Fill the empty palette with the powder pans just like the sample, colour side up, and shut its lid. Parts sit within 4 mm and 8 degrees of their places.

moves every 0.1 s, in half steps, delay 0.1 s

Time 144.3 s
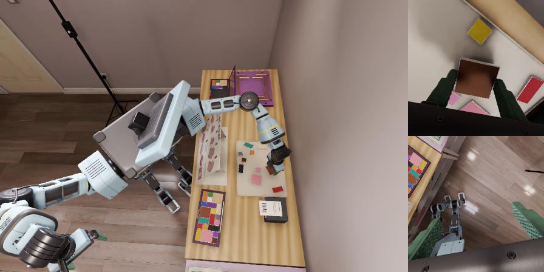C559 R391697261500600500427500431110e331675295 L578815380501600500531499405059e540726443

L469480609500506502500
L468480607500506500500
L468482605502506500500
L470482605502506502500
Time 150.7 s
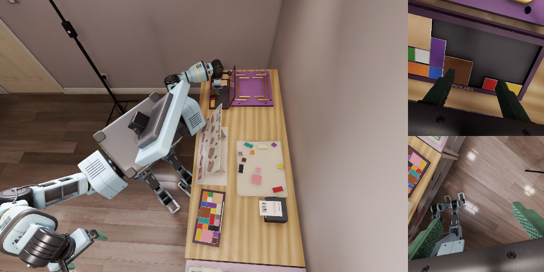C559 R391697261500600500427500431110e331675295 L506805527500600501494501400065e434758503

L547440424
L550442419
L549446417498502500500
L551448415e553456519
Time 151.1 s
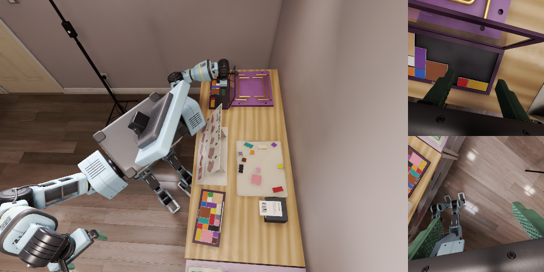C559 R391697261500600500427500431110e331675295 L516792510500600501494501400065e443755506

L551454415e557454518
L553460413e569468514
Re498498500 L556470412
L558482409500502500500
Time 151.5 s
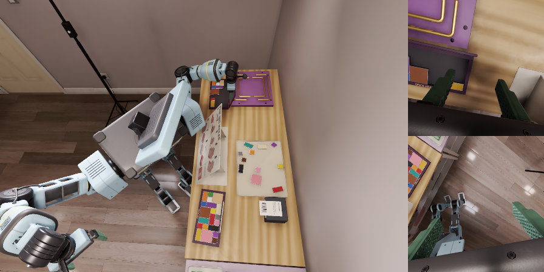C559 R391697261500600500427500431110e330674295 L528782491500600500493500400065e458747509

L560496411
L565504412498502498500
L563518413
L558528409500502500500
